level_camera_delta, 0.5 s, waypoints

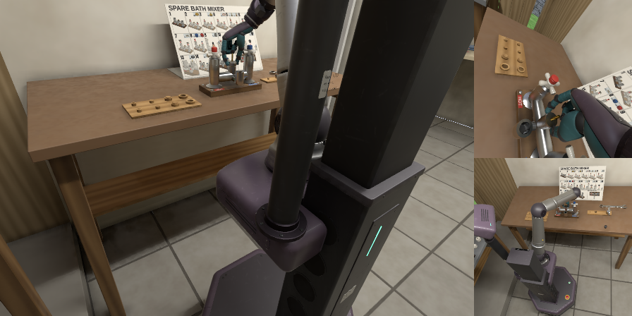R -6 207 985, 0 100 0, -100 0 10, 6, tips 1 33 124, 29 63 126, 7 45 69, -9 41 63, -22 40 57. Base. Camera 1151, 3 53 85, 100 -5 0

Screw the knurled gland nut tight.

R500501500500500500494t516505497i488495497m500500499r500500500l500500500 B500500500
